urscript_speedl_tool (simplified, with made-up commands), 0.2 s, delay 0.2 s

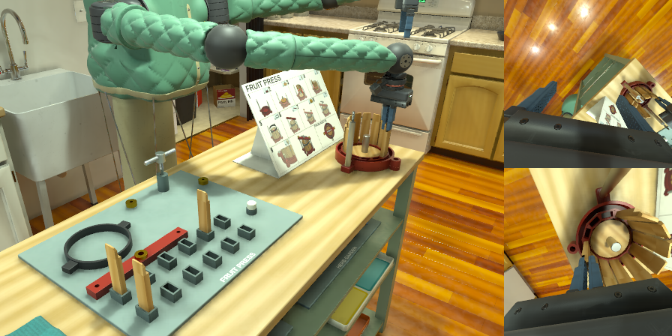R 422 479 1243, 0 100 0, -77 0 64, 5. L 554 252 1601, 0 100 0, -16 0 -99, 110. Base. Camera 615, 0 45 89, 100 0 0

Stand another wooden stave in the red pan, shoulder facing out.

right: speedl(in_tool([0.001, -0.004, 0.000, 0.00, 0.00, 0.00]), a=5)
right: rq_move(255)
left: speedl(in_tool([0.000, 0.000, 0.000, 0.00, 0.00, 0.00]), a=5)
left: rq_move(0)
set_base([0.000, 0.000, 0.00])
